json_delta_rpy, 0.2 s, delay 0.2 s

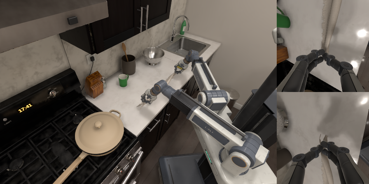R 110 -681 98, 30 -30 -91, -63 65 -42, 0, tips 0 -8 146, 12 3 147, -12 3 147. L 460 -334 98, 33 -33 -88, -63 62 -47, 0, tips 0 7 146, 12 -3 147, -12 -5 147. Camera 610 447 952, -9 -71 -69, -99 11 2

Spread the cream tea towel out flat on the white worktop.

{"right": {"position": {"x": -20.7, "y": 20.7, "z": 2.7}, "rotation": {"roll": 5.2, "pitch": 5.3, "yaw": 0.2}}, "left": {"position": {"x": -21.1, "y": 20.4, "z": 2.5}, "rotation": {"roll": 4.3, "pitch": 4.4, "yaw": 0.1}}}
